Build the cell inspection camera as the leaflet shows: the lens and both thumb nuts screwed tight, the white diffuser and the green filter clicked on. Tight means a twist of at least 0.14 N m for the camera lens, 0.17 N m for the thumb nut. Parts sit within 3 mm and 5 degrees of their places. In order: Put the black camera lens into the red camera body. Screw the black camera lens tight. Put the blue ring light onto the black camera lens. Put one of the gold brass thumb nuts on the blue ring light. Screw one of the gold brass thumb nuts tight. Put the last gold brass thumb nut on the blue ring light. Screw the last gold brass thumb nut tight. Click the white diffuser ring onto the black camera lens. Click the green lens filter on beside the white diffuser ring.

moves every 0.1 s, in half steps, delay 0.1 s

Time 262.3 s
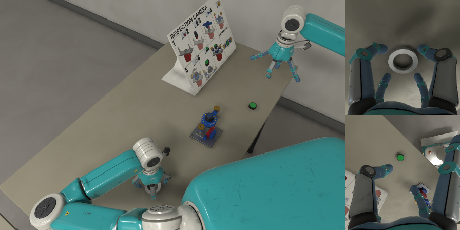C551 R595665437500600500436500423051t500468623i593500611m500532623r405500610e656628401 L482714346500600500599500514074t500544623i544500623m500456623r456500624e424671305

hold
hold
L500494500
hold
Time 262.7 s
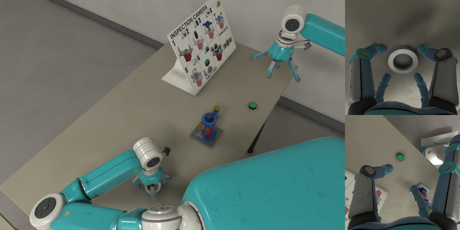C551 R595665437500600500436500423051t500468623i593500611m500532623r405500610e656628401 L482714346500600500599500514074t500544623i544500623m500456623r456500624e424671305

L500496500
hold
hold
Lt500496500i497500500m500503500r503500500
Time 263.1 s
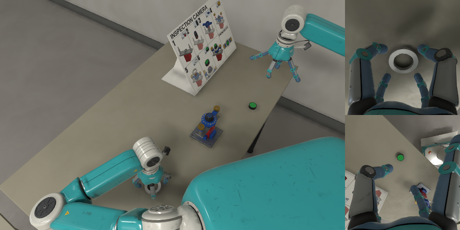C551 R595665437500600500436500423051t500468623i593500611m500532623r405500610e656628401 L482714347500600500599500514074t500544623i544500623m500456623r456500624e424671305

L503500497t500495499i493500499m500507499r507500499
L504504496t500497500i497500500m500503500r503500500
L503506497t500493499i490500499m500510499r510500498
L500504497t500501500i501500501m500499501r499500500
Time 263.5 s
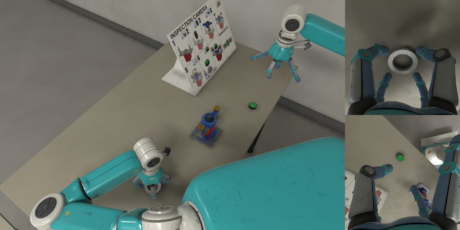C551 R595665437500600500436500423051t500468623i593500611m500532623r405500610e656628401 L483715346500600500599500514066t500540623i539500623m500461623r461500623e424672305

L499502499t500501500
L500500500
L500500500m500498500
hold
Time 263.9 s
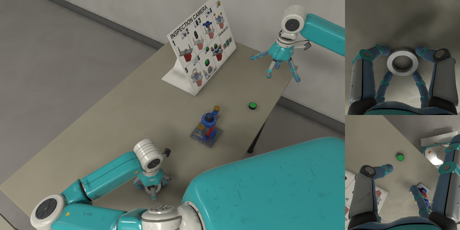C551 R595665437500600500436500423051t500468623i593500611m500532623r405500610e656628401 L483716346500600500599500514066t500540623i540500623m500460623r460500623e424672305

L501500499
L501498499
Li501500500
hold
